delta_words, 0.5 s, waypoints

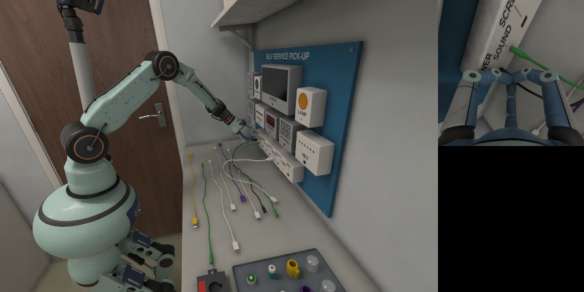R 135 429 972, 68 73 -11, -74 67 -8, 1, tips 0 -6 130, 8 4 133, -9 6 132. Base. Camera 539, -4 42 91, 100 9 0

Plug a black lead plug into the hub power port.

R right 2 down 1 near 1 tipaway 0 close 1t500506496i483491488m515491490 B500500500
